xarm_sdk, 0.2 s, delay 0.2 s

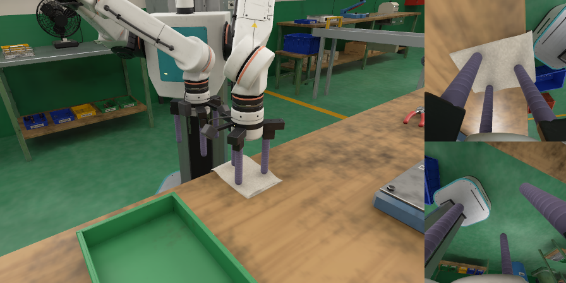R 430 127 817, 0 0 -100, 92 39 0, 116. L 590 276 835, 0 0 -100, -73 -69 0, 70. Camera 1143 314 1198, -87 -18 -46, -19 98 -3
right.set_servo_cartesian([430.2, 126.9, 816.8, -180.0, 0.0, 113.0])
right.set_gripper_position(849)
left.set_servo_cartesian([590.4, 276.0, 834.8, -179.8, 0.1, -46.8])
left.set_gripper_position(511)

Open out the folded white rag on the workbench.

right.set_servo_cartesian([430.5, 127.2, 816.7, -180.0, 0.0, 113.0])
left.set_servo_cartesian([588.9, 273.6, 833.6, -180.1, 0.0, -46.7])
